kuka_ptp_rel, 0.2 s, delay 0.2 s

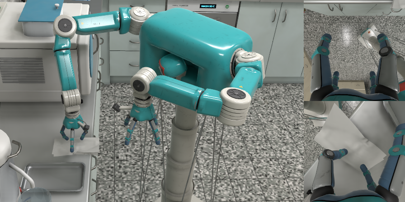R joints 83 51 -121 98 -93 40 -72, 419 -289 50, 0 1 -100, 70 -72 -1, 47, tips 0 -30 123, 98 0 106, 0 31 123, -97 0 107. L joints 89 43 -71 100 -83 92 -15, 435 109 325, 0 0 -100, 0 -100 0, 126, tips 0 73 123, 73 0 123, 0 -73 123, -73 0 123. Torso joints 633. Camera 1285 837 1263, -63 -51 -58, -66 75 5

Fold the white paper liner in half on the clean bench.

R: PTP_REL {A1 -0.71, A2 -3.02, A3 1.24, A4 -3.31, A5 1.53, A6 0.75, A7 -0.63}
R: GRIP(47.1)
L: PTP_REL {A1 0.06, A2 -0.08, A3 0.00, A4 0.03, A5 0.00, A6 0.03, A7 0.12}
